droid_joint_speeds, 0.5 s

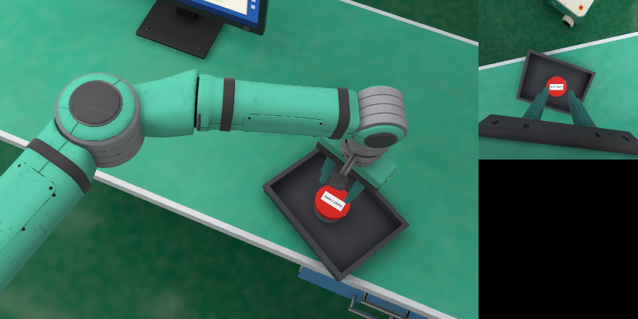R joints 48 91 95 66 88 86 131, 200 -719 943, 0 0 -100, 91 42 0, 50. Camera -38 -386 1806, 38 -18 -91, -38 -92 3

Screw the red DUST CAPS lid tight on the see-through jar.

[-0.05, 0.05, -0.02, 0.11, -0.03, 0.03, -0.06, 0.00]
